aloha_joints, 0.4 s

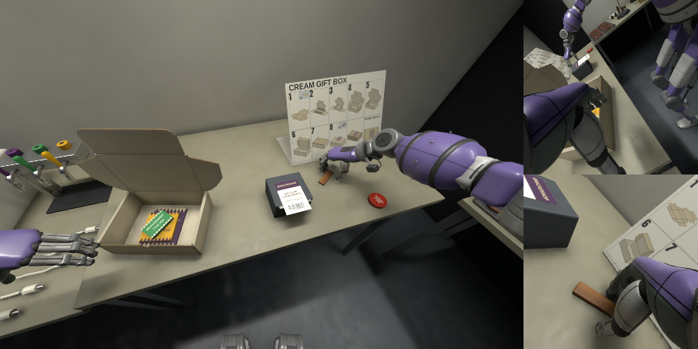R joints 90 49 -86 65 112 -40 -50, 594 -261 16, 2 3 -100, 66 75 3, 45, tips 15 15 125, 21 75 126, 4 75 125, -12 75 121. L joints 56 117 -71 114 149 -52 -110, 239 418 133, 0 0 -100, -26 97 0, 96, tips 15 22 117, 21 -116 118, 4 -117 119, -12 -118 116. Torso joints 441. Base. Head 0 50. Camera 159 0 520, 64 0 -76, 0 -100 0
[0.983, 2.051, -1.233, 1.984, 2.606, -0.910, -1.923, 1.00, 0.015, 0.022, 0.117, 0.021, -0.116, 0.118, 0.004, -0.117, 0.119, -0.012, -0.118, 0.116, 1.567, 0.854, -1.496, 1.142, 1.954, -0.692, -0.877, 0.47, 0.015, 0.015, 0.125, 0.021, 0.075, 0.126, 0.004, 0.075, 0.125, -0.012, 0.075, 0.121, 0.441, 0.000, 0.000, 0.000, -0.001, 0.871]

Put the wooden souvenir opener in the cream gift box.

[0.983, 2.051, -1.232, 1.985, 2.607, -0.910, -1.922, 1.00, 0.015, 0.022, 0.117, 0.021, -0.116, 0.118, 0.004, -0.117, 0.119, -0.012, -0.118, 0.116, 1.559, 0.853, -1.492, 1.141, 1.960, -0.686, -0.889, 0.07, 0.016, 0.039, 0.120, 0.021, 0.061, 0.123, 0.004, 0.067, 0.124, -0.012, 0.067, 0.121, 0.440, 0.000, 0.000, 0.000, 0.001, 0.870]
